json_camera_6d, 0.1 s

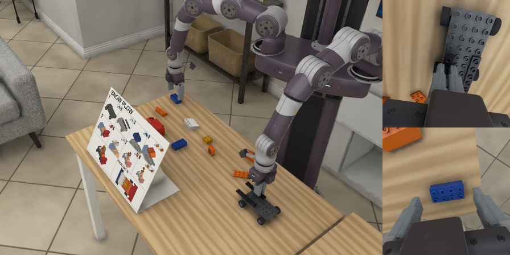R -77 -173 1956, -1 77 63, -52 -55 66, 88. L 250 231 1457, -1 78 63, -79 38 -48, 9. Base. Camera 1159, 1 -77 -63
{"right": {"position": [-0.077, -0.173, 1.956], "rotation": [-0.853, 0.323, -0.409, -0.521, -0.545, 0.656], "gripper": 0.088}, "left": {"position": [0.250, 0.231, 1.457], "rotation": [0.607, 0.508, -0.611, -0.795, 0.375, -0.477], "gripper": 0.009}, "base": [0.000, 0.000, 0.000]}

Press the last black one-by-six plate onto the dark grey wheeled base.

{"right": {"position": [-0.077, -0.173, 1.955], "rotation": [-0.853, 0.323, -0.409, -0.521, -0.545, 0.657], "gripper": 0.088}, "left": {"position": [0.251, 0.233, 1.460], "rotation": [0.607, 0.513, -0.606, -0.794, 0.378, -0.476], "gripper": 0.000}, "base": [0.000, 0.000, 0.000]}
